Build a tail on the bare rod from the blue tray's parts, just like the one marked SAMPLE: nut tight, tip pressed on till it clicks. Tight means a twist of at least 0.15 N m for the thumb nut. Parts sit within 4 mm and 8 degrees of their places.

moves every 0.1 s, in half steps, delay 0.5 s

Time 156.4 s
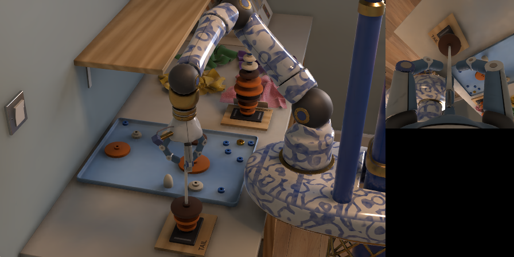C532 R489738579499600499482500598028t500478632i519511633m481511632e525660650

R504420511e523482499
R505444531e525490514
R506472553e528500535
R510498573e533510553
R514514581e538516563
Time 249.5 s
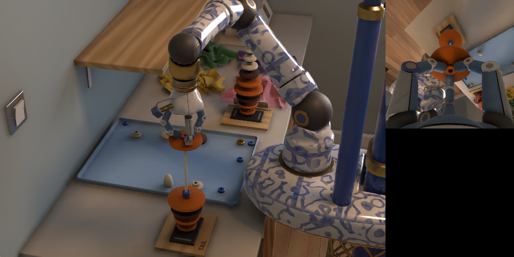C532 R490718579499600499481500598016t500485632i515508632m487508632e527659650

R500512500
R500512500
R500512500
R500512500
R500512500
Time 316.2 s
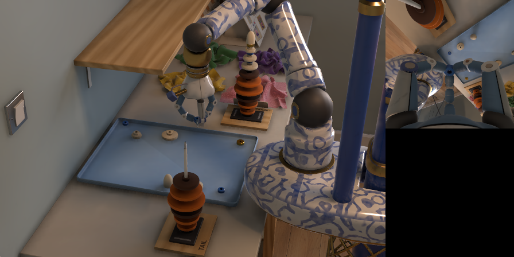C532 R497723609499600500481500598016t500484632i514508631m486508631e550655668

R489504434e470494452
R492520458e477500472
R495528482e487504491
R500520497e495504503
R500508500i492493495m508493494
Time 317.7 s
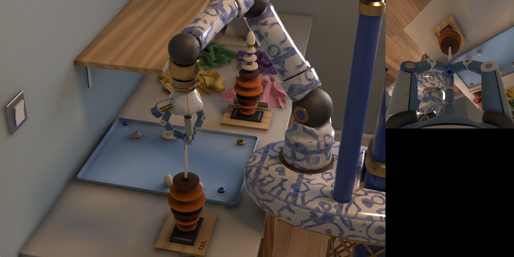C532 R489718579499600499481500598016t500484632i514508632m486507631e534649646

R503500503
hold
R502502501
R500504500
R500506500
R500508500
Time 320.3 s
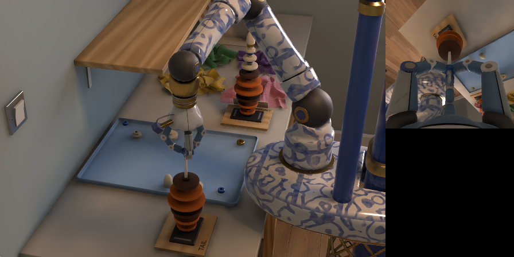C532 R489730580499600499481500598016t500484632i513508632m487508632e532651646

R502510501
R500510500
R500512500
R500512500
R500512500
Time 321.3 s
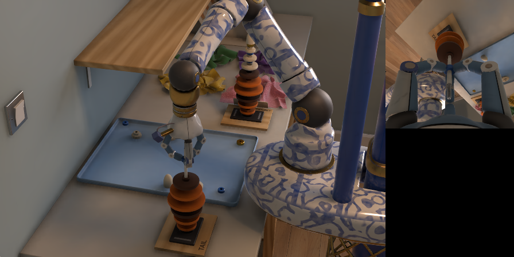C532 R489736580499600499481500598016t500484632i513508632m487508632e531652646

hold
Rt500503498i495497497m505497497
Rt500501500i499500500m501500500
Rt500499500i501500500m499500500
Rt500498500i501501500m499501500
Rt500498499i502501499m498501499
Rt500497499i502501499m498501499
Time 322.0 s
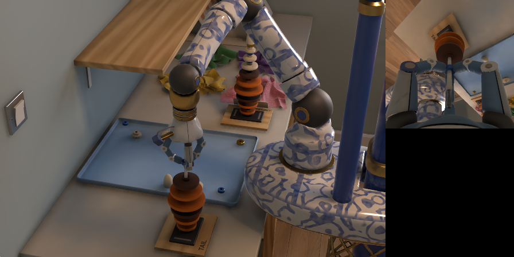C532 R489738580499600499481500598016t500484632i513508632m487508632e530652645

Rt500497500i503502500m497502500
Rm497502500
Ri502501501m497501501
Ri502501501
Rt500499501
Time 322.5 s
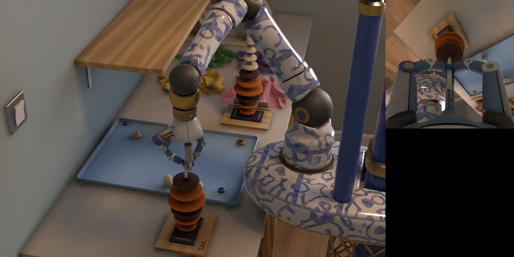C532 R489738580499600499481500598021t500481632i515509632m485509632e530652645

Rm499501500
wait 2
R500484500
R500464500
R500438500e518488500
R500420500e521486500
R500410503e523484499
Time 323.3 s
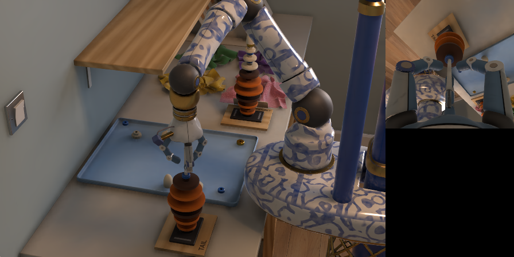C532 R489738580499600499481500598029t500477633i519511633m481511632e530652645

R503416508e524486500
R503440530e525492514
R502468552e526500531
R502494571e529506546
R502512579e530512553
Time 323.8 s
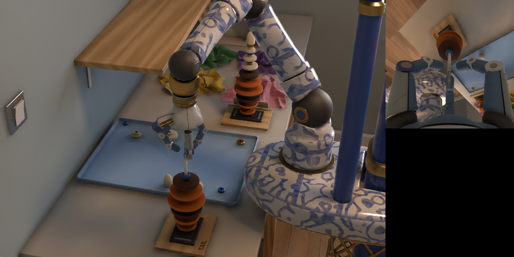C532 R489726580499600499481501598029t500477633i519511633m480511632e534650646

R505530582e529518558
R507544580e529522558
R508556573e526524552
R510564567e523526547
R510566565e524526545
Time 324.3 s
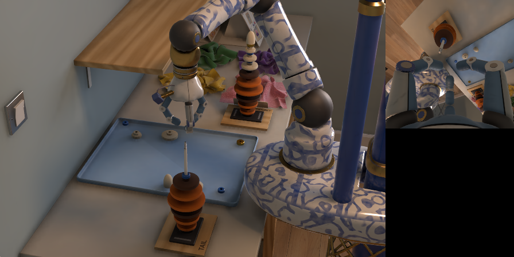C532 R490714591499600499481501598029t500477633i519511633m480511632e543649655

R511562566e526526544
R510560567e527526542
R509560566e527528539
R509560566e526528537
R509560566e526528534
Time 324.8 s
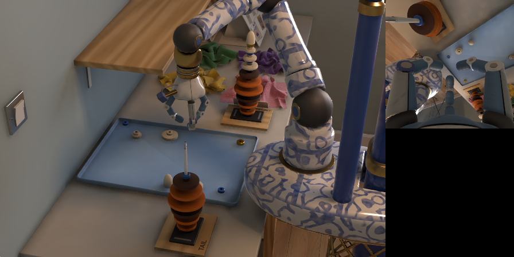C532 R492725609499600499481501598029t500477633i519511633m480512632e549654666

R509562566502502501500e526528534
R510564567e528530532
R510562567e526530531
R510558565e524530527
R505546552
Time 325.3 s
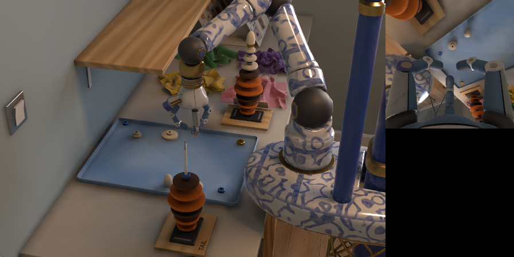C532 R494742626499600499481501598029t500477633i519511633m480512632e555662677

R502532537
R500516518
R499506507
hold
hold
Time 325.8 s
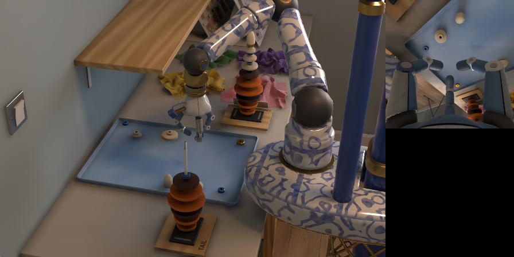C532 R497760645499600499482501598029t500477633i519511633m480512632e563671687

hold
R499500502500498500500e500510506
R496504510e502524515
R493512523499496502500e506544527
R491520535500494503500e509566535
R487528545500492503500e513588540
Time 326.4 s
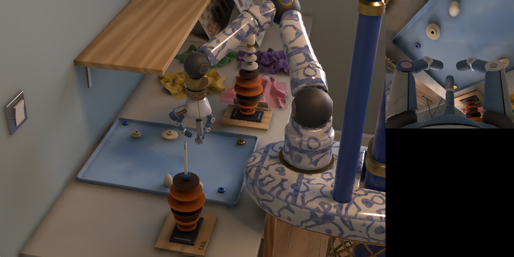C532 R497763649499600499482500598029t500477633i519511633m480512632e563672687

R488534553500494503500e515608540
R490542560503496503500e518622537
R491550562503498503500e520632528
R497556558e520634517
R502558555503504500500e522632506
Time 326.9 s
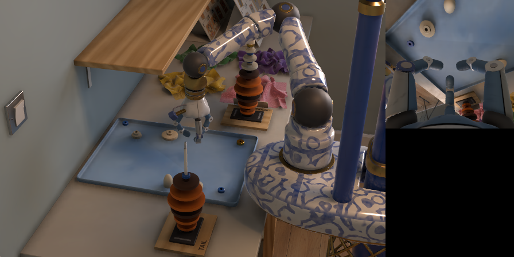C532 R494767656497600499478501597029t500477633i519511633m480512632e565686694

R509558548503506497500e518620495
R512554537503508497500e515606489
R512544526503506497500e512582486
R511534518501504496500e506558487
R506518511e502530491
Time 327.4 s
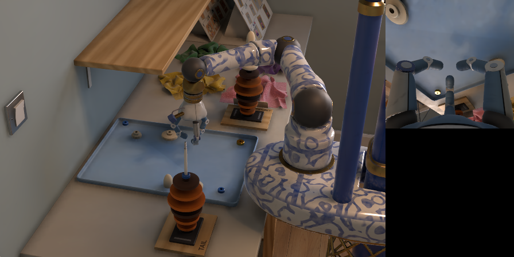C532 R493778670496600499476500597029t500477633i519511633m480512632e570713701

R502508504501502498500
hold
hold
R491500508e496482505
R481500518e489462509
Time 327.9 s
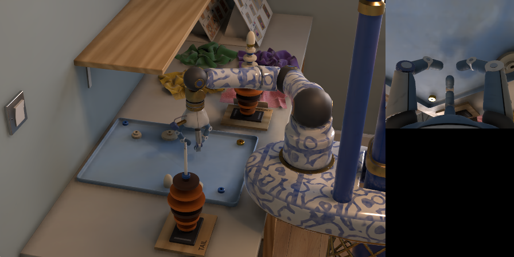C532 R496790678499600499481501598029t500477633i519511633m480512632e574738698

R471500533e482444511
R463498542e476452509
R459498547502500501500e473474503
R458500548e472492499
R459502549
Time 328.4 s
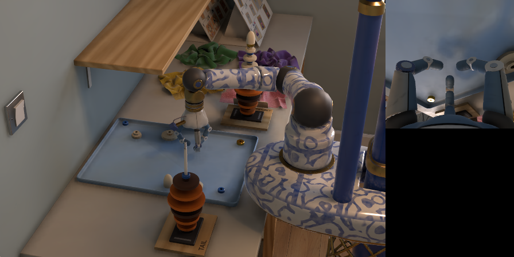C532 R494790679499600499481501598029t500477633i519511633m480512632e573738698

R459502549
R458502551
R458502551e464498492
R466502539
R476500527
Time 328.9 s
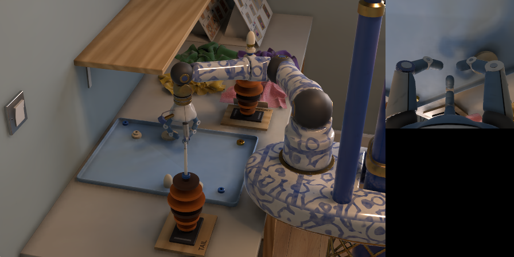C532 R483791692499600499481500598029t500477633i519511633m480512632e565729699

R488500514
hold
hold
hold
hold
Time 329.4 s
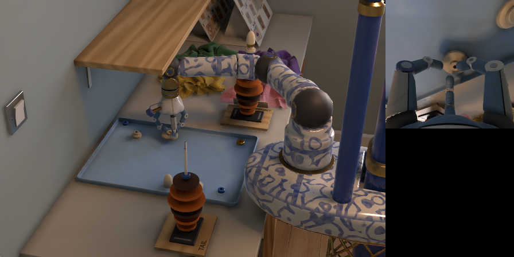C532 R474791703499600499481501598029t500477633i519511633m480512632e556727697

R500504500
R500506500
R499506502
R499504502
R499506502
R502506501
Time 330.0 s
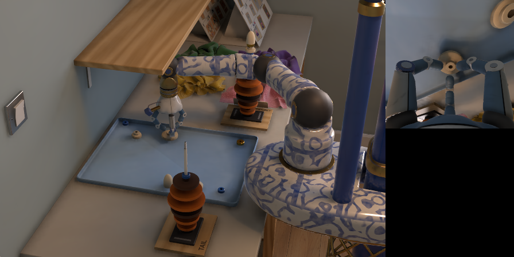C532 R474791703499600500481500598029t500477633i519511633m480512632e556727697

R502508501
R500508500
R500506500
R500506500
R502506501
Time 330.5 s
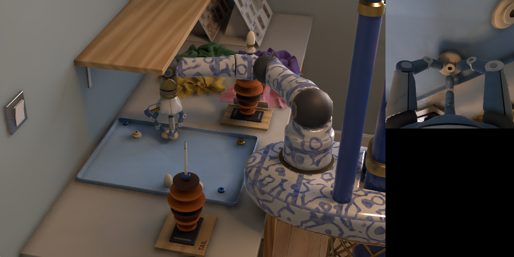C532 R473793704499600500481500598029t500477633i519511633m480512632e555728697

R500500500
hold
hold
hold
hold
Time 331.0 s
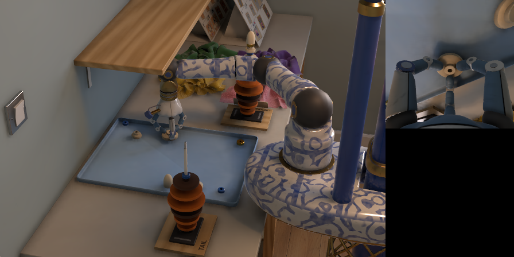C532 R473794704499600500481500598029t500478632i519511632m480512632e555728697

hold
Rt500502500i498499500m501499500
Rt500505500i496497500m504498500
hold
Rt500504500i496497500m504498500
Rt500503500i496498500m504498500
Rt500498500i500501500m504498500
Ri501500500m504497500
Rt500502499i497498498m502498499
R500502500t500505497i493496496m505497496
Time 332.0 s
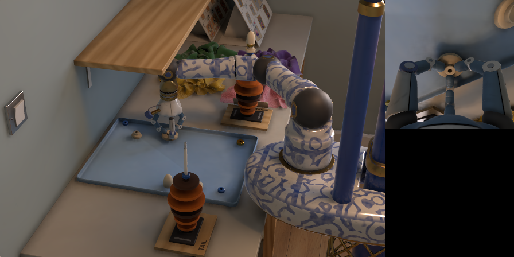C532 R473794704499600500481500598021t500482632i516509632m484510632e555728697

Rt500505498m503499497
Rm504498497
Rt500504498m505498497
hold
hold
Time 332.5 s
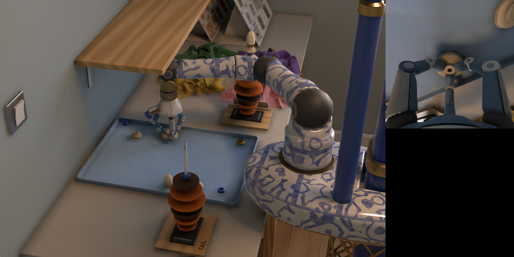C532 R473794704499600500481500598018t500482632i516508633m487507632e555728697

R500494500
R501490498
R508490494
R515492486
R527496473
R538498459e539508507
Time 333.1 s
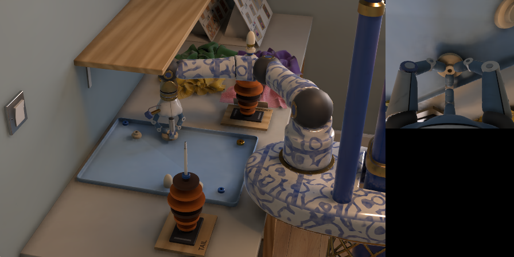C532 R473794704499600500481500598017t500483632i515508632m487507632e555728697

R548500449i493496496e544512507
R552502447t500505497i492495495m506498496e546510506
R552500450i491495495m507497496e544506504
R548496454m508497495e540504503
R531496471
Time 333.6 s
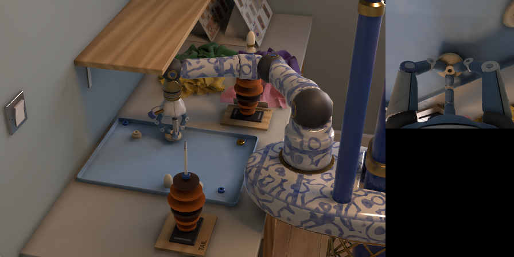C532 R479793698499600500481499598017t500483632i515509632m487507632e561728699

hold
R500500497i492495495m506498496
Rt500503498i494496496m505499497
R501500498t500504498i493496496
R511498491m506498497
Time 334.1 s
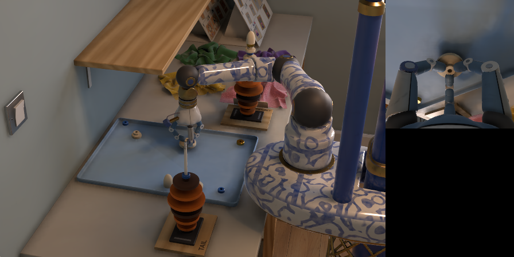C532 R490792687498600501481499598016t500483632i514508632m487507632e571729700

R521492476
R531480461497500500500
R538468448e523494501
R534454440t500505497i491495494m508498495e511488502
R527442436t500506497i490494494m509497495
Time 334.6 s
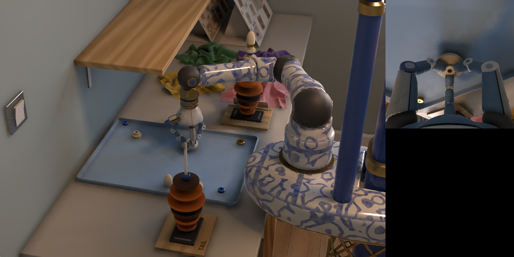C532 R491792686499600500481500598016t500483632i514508632m487507632e571729700

R519432439t500507496i489494493m510496494e490438505
R512428441e480430504
R503430442
R497434439
R492438437
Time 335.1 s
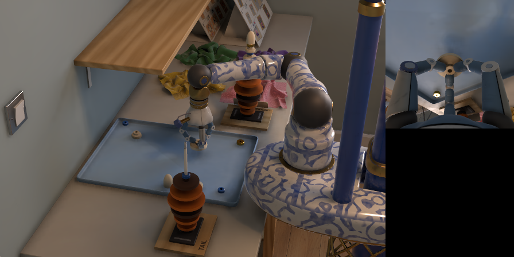C532 R500783672498600499481500598016t500484632i514509632m487507632e576725701

R489436434
R487436436e451432483
R489436437e456428480
R490436438e455440479
R490436438e453452478
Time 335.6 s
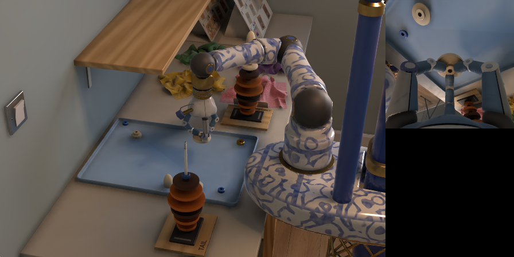C532 R501765657498600500481500598016t500484632i514509632m487507632e568710700

R490438438e453456475
R492438437e454456470
R491438434e454454465
R490438435e455454463
R490438435
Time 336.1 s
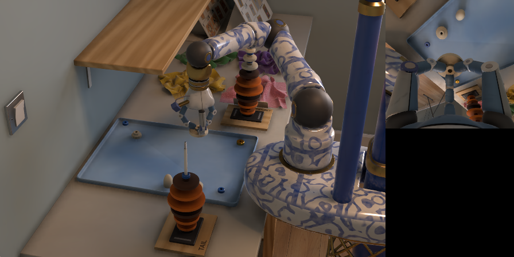C532 R498750642499600499481500598016t500484632i514509632m487507632e559696696

R490438435e474430451
R489436434e479426445
R487436433e472442444
R487440433e467458447
R489446434i489493492m510497494e467464447
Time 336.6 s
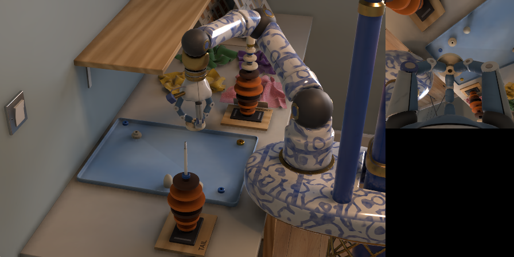C532 R496732623499600499481501598016t500484632i514509632m487507632e544681686

R491454428e471458440
R491462420e483446429
R490472414e484450425
R490482414e475468428
R492496424e472484441
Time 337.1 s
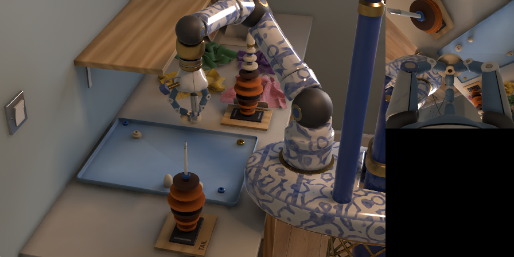C532 R493717607499600499481501598016t500484632i514509632m487507632e539668674

R496508435e474492453
R500522460e480500474
R499532483e488506495
R498526499e493506505
hold
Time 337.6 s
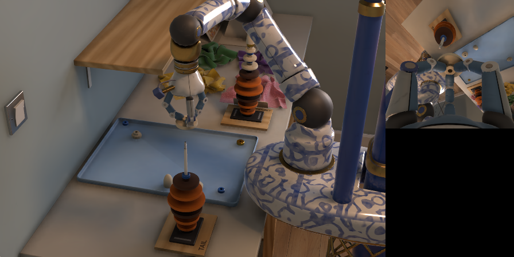C532 R490710586499600499481500598016t500484632i514509632m487508632e532657656

hold
hold
R499502502
R497506500
R497506500
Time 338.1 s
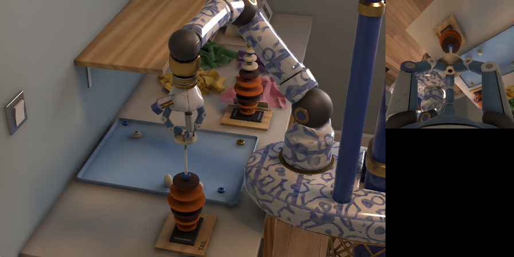C532 R490715579499600499481501598016t500484632i514509632m487508632e528657649

R500506500
hold
hold
hold
Ri490493493m509495494
hold
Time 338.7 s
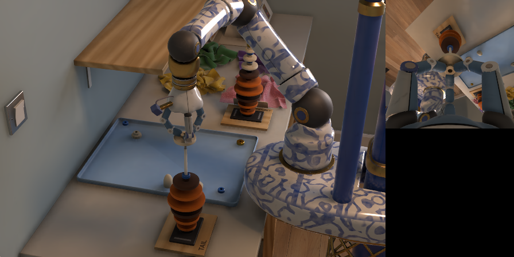C532 R489716579499600499481501598016t500484632i514509632m487508632e527657650

hold
R500502500t500505497i491494494m507496495
R500504500t500504497i493495495m506497496
R500506500
R500508500
R500510500
R500498500i492495496
R500498500t500505498
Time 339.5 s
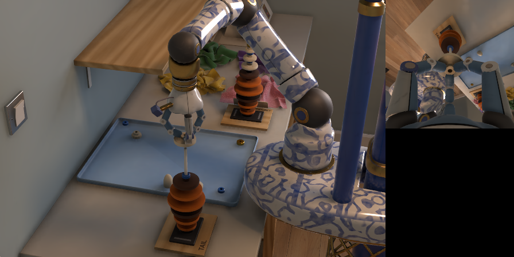C532 R490717579499600499481501598016t500484632i514508632m487507632e527657650

hold
hold
hold
hold
R500500503
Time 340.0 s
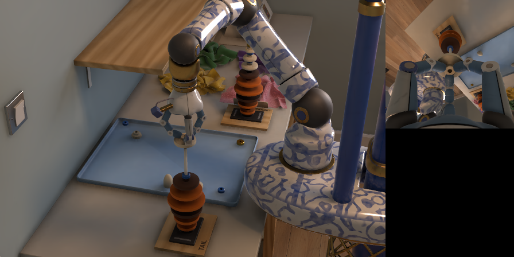C532 R490718579499600499481501598016t500483631i514508632m487507631e527657650

hold
R500502503
R502504501
R502506501
R500506500
R500508500
R500510500
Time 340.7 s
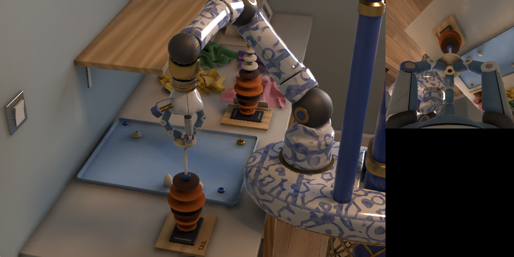C532 R490718579499600499481501598016t500483632i514508632m486507631e528657650

R500512500
R500512500
R500512500
R500510500
R500510500
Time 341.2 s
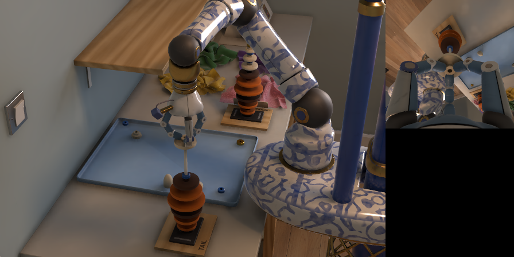C532 R490720579499600499481501598016t500483632i514508632m486507631e527657650

R500512500
R500512500
R500512500
R500512500
R500512500
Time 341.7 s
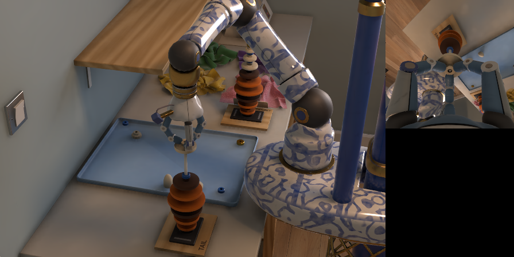C532 R490722579499600499481501598016t500483632i514508632m486507631e527658651

R500510500
R500510500
R500512500
R500512500
R500512500
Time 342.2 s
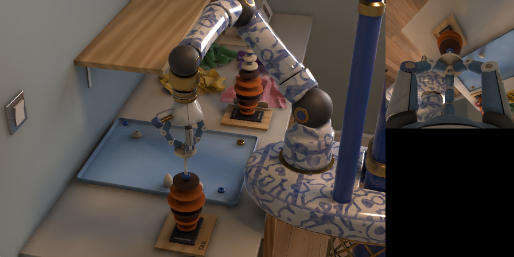C532 R490726579499600499481501598016t500484632i514508632m486507631e526658651

R500510500
R500510500
R500512500
R500512500
R500512500
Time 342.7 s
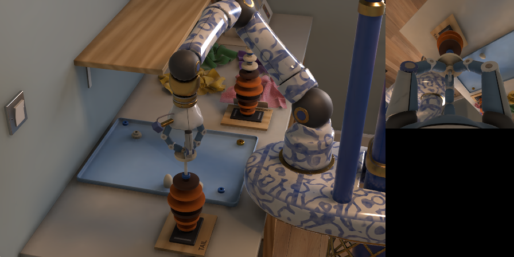C532 R490729579499600499481501598016t500484632i514508632m486507631e526659651

R500512500
R500510500
R500510500
R500512500
R500512500
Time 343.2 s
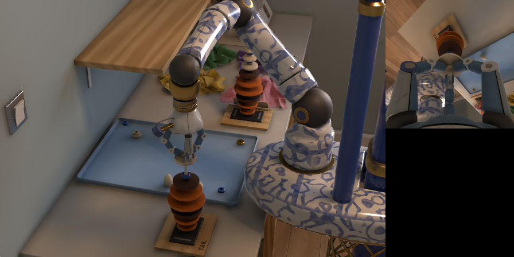C532 R490732579499600499481501598016t500484632i514508632m486507631e526659651

R500510500
R500510500
R500512500
R500512500
R500510500
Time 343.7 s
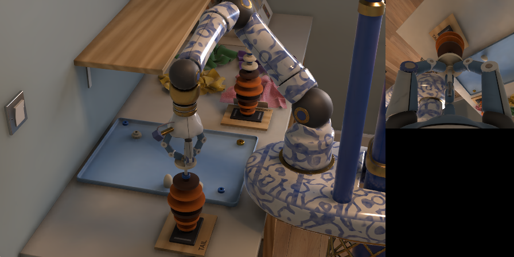C532 R490735579499600499481501598016t500484632i514508632m486507631e525660651

hold
hold
hold
Rt500503498i495497497m504498498
Rt500501500i499499500m501500500
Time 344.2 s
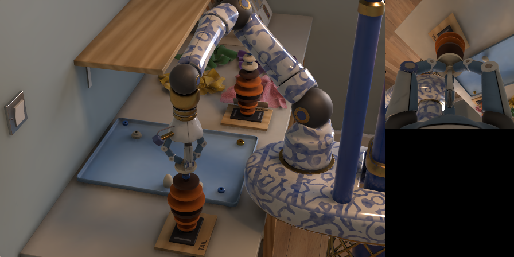C532 R490738579499600499481501598016t500484632i514508632m486507631e524660651

Rt500499500i501500500m499500500
Rt500498500i501501500m499501500
Rt500498499i502501499m498501499
Rt500497500m498502500
Rt500496500i503502500m497502500
Rt500497500
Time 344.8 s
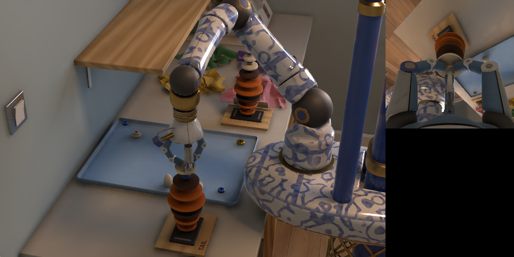C532 R490739579499600499481501598018t500483632i515509633m486507632e524660651

Rt500498500m497502500
Rm498502501
Rt500500501i501500500
hold
hold
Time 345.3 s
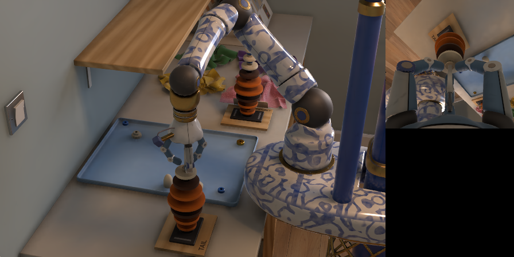C532 R490739579499600499481501598026t500478632i518511632m483509632e524660651

R500498500
R500486500e499488502
R500470500e499470502
R500456500e500456500
R500450500e503454500
R500452500e503456500
R500460500e500460500
R500476500e497472500
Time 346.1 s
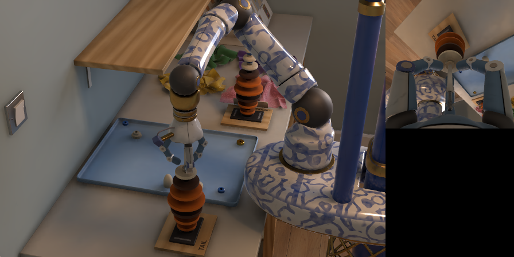C532 R490738579499600499481501598028t500478633i519511633m481511633e524660651

hold
hold
hold
hold
R500496500
